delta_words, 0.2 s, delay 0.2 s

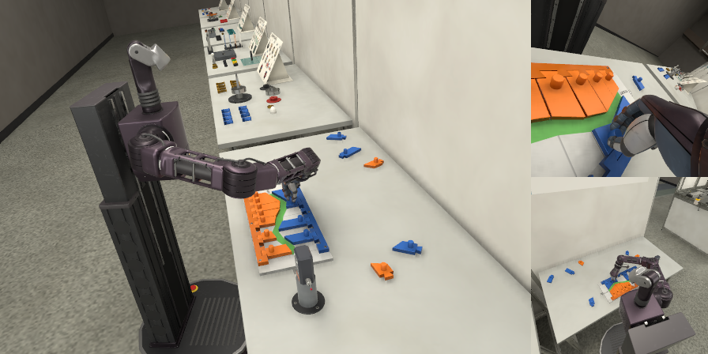R -8 744 1208, -1 100 1, -52 -1 86, 8, tips 13 28 104, 20 48 105, 5 49 106, -8 35 48, -17 33 45. Base. Camera 773, -6 47 88, 99 13 0

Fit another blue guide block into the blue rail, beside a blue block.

R down 1 tipaway 0 open 5t500496500i500503500m500503500r500499500l500501500 B500500500
